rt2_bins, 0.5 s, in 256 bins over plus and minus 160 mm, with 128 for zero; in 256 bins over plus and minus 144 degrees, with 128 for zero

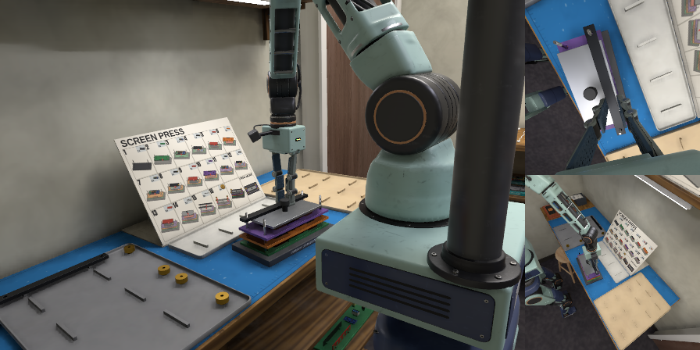R 400 -194 102, 0 2 -100, 99 -16 -1, 23. Base. Camera -140 562 430, 60 -75 -28, -79 -62 -5

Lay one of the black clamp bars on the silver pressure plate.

0 125 126 128 128 128 128 203 128 128 128
